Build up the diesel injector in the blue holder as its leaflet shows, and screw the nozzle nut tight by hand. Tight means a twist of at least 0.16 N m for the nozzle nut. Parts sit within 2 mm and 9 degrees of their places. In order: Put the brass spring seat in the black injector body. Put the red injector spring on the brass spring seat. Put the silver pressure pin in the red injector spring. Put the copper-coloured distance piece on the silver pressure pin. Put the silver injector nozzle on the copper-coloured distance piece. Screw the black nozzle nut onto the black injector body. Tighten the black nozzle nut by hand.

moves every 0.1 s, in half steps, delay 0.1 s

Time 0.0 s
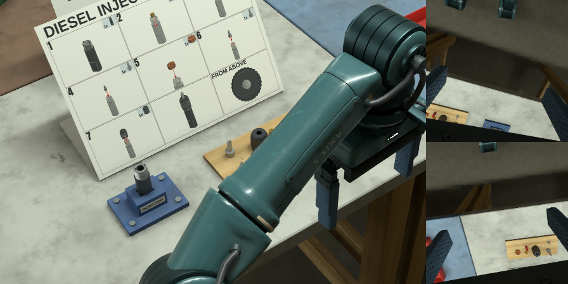C545 R575658427500600500419500442110e641638439 L535662380500600500419500441110e486643335

hold
B504499498
B515495492
B529491484
B542487477
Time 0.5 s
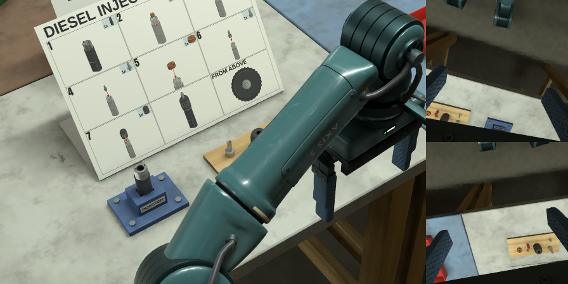C545 R576658431500600500418500443110e641638441 L534662384500600501418500443110e485643339

B550484473
B553482472
B551483472
B545486475
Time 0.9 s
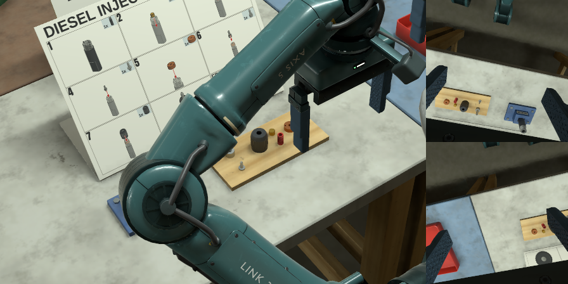C545 R576658456500600500413500450110e642638459 L531662412500600500414500450110e479643368

B535489481
B522493488
hold
hold
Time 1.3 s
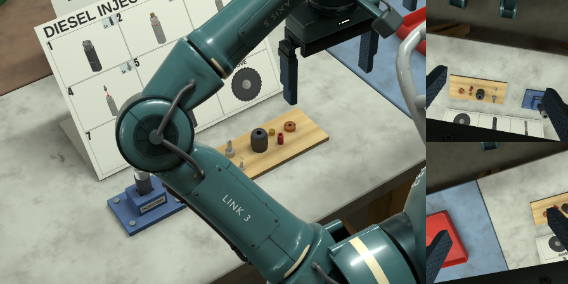C545 R578658471500600500411500455110e644638472 L531662430500600500411500454110e476643392

hold
hold
hold
hold
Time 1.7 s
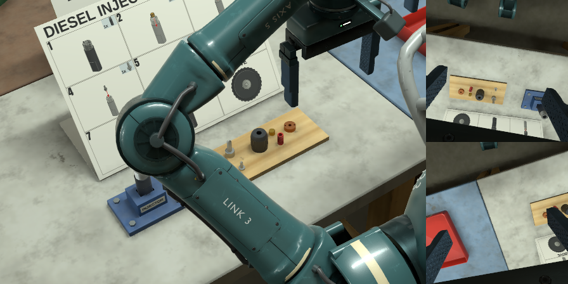C545 R578658469500600500411500454110e644638471 L531662428500600500411500454110e476643391

L500500500500500500495
L500506506500496500500
L499514514500490500496e502496492
L495522520500486500500e501490486
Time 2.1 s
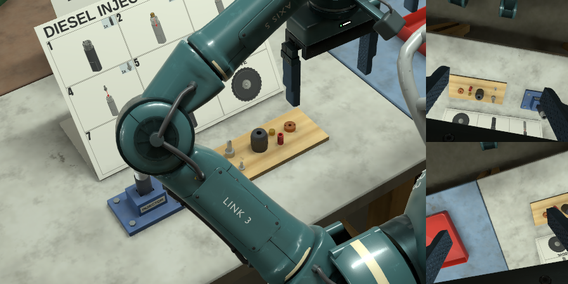C545 R578658469500600500411500454110e644638472 L531663429500600500412500452101e476643392

L493528526500482500495e501492486
L489538536500474500500e500500498
L486544545500470500495e496508508
L488546545500468500500
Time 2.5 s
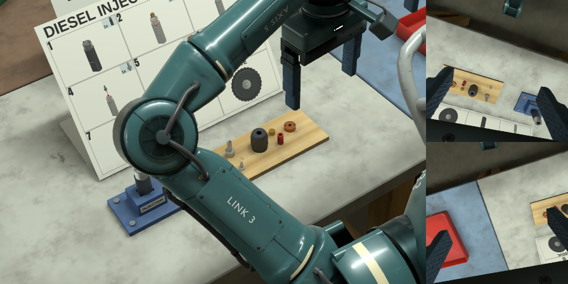C545 R578658469500600500411500454110e644638472 L529670436500600500422500438092e476642390

L490546544502468500496
L490546544502468500500
L490546544500468500495
L490544544500468500500
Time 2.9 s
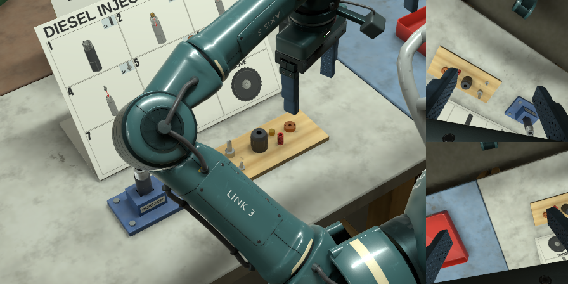C545 R578658469500600500411500454110e644638472 L526682447500600500442500419082e476645395

L488544547502468500496
L488546547502468500500e505508520
L490546546500468500495e509506522
L490546546500470500500e509508526
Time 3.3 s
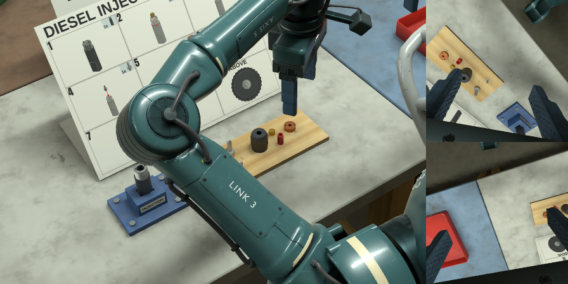C545 R578658469500600500411500454110e644638472 L524691456500600500461500408074e476646399

L488546547500468500496
L490546546502468500500
L492546546502470500495
L490540540500474500500
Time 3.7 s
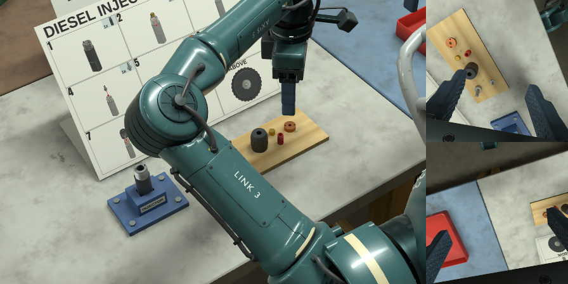C545 R578658469500600500411500454110e644638472 L521701467500600500485500401065e478649405

L489532530500478500496
L493524522502484500500
L497516516502488500500
L500508508
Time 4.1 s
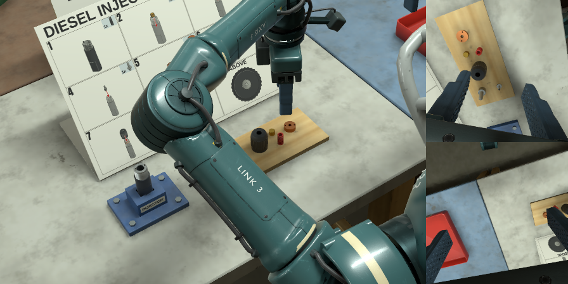C545 R578658469500600500411500454110e644638472 L520708473500600500500500400060e479652410

L500502502
hold
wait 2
L498506504500496500495
L496510510500492500491
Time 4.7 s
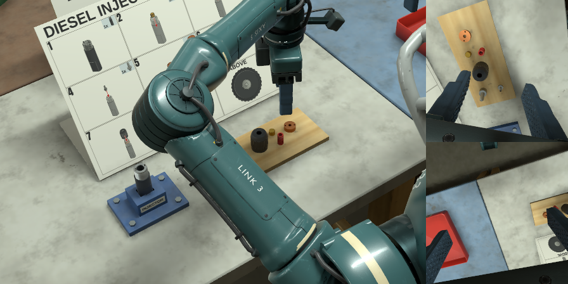C545 R578658469500600500411500454110e644638472 L520709474500600500501500400060e480652410

L497518518500486500500
L495524522500480500495
L491530526500476500500
L489534530500472500496
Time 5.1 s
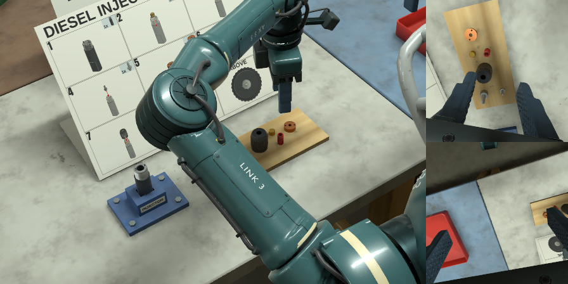C545 R578658469500600500411500454110e644638472 L519713477500600500512500401046e481654413

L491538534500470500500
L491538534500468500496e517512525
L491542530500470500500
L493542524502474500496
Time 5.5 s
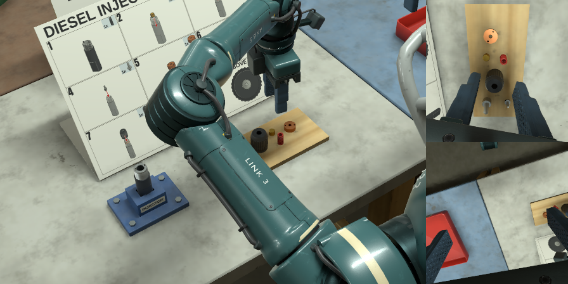C545 R578658469500600500411500454110e644638472 L516721485500600500535500406038e483657418

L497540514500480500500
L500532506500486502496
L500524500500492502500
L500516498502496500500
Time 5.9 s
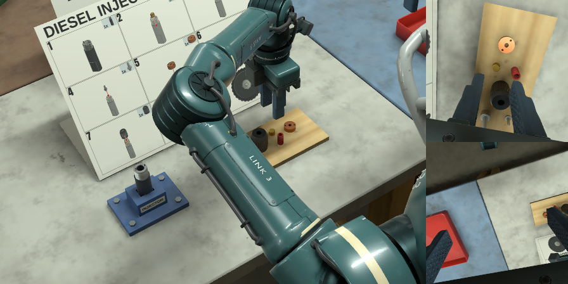C545 R578658469500600500411500454110e644638472 L516729488500600500549500413030e485661421

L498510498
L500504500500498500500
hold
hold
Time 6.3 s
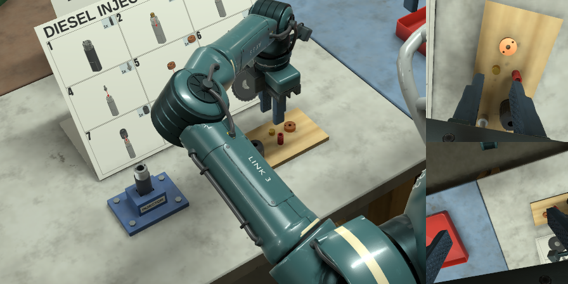C545 R578658469500600500411500454110e644638472 L515732488500600500551500414030e484662421

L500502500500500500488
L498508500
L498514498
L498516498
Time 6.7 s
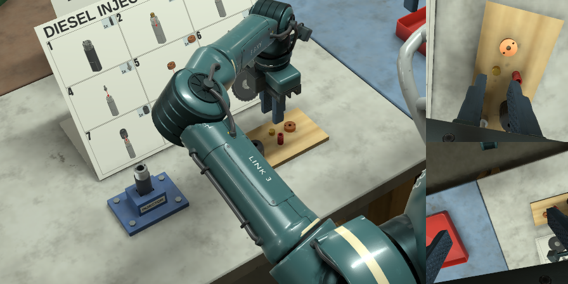C545 R578658469500600500411500454110e644638472 L515733488500600500552500414018e484662422

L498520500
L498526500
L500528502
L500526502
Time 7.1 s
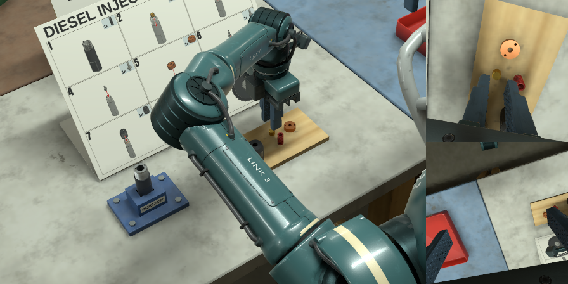C545 R578658469500600500411500454110e644638472 L515738488500600500552500414018e484665423

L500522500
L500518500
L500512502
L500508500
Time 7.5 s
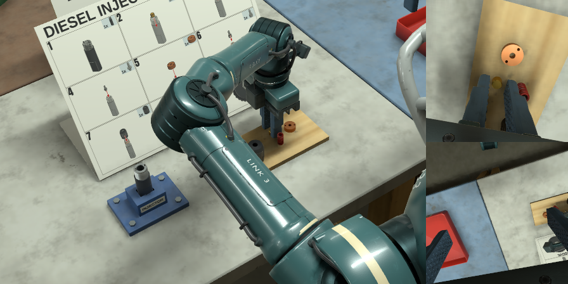C545 R578658469500600500411500454110e644638472 L515743488500600500552500414018e483667424

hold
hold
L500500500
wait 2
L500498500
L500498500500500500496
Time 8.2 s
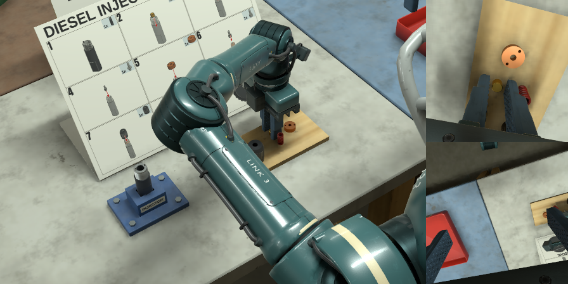C545 R578658469500600500411500454110e644638472 L515743488500600500552500414018e483667424

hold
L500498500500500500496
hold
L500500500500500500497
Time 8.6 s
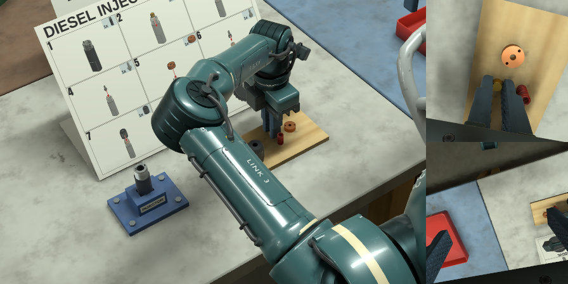C545 R578658469500600500411500454110e644638472 L515743488500600500552500414012e483667423

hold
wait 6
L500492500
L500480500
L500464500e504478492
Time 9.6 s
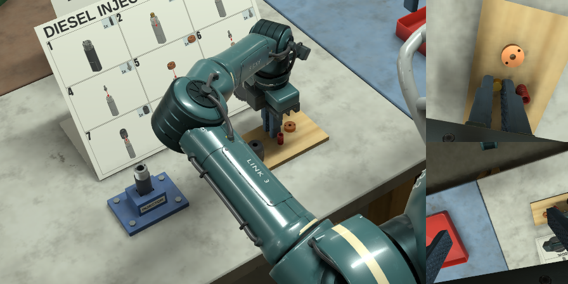C545 R578658469500600500411500454110e644638472 L515742488500600500552500414011e483666423

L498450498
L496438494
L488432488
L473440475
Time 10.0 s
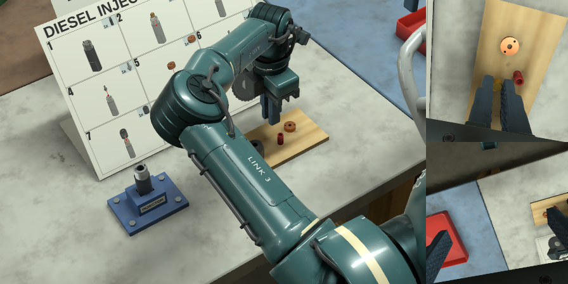C545 R578658469500600500411500454110e644638472 L515732488500600500552500414011e484661421

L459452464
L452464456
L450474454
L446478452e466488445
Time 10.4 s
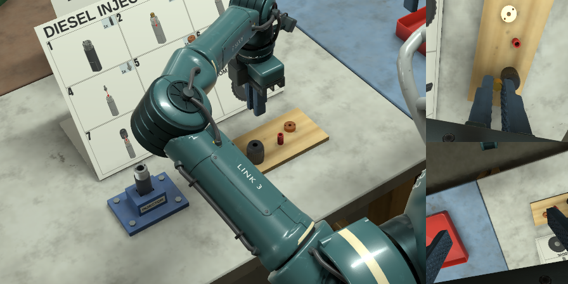C545 R578658469500600500411500454110e644638472 L507721480500600501552501414011e477657411

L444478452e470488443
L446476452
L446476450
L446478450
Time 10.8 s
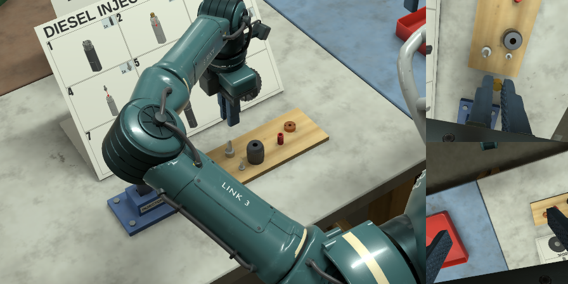C545 R578658469500600500411500454110e644638472 L495715469500600501551501414011e470655399

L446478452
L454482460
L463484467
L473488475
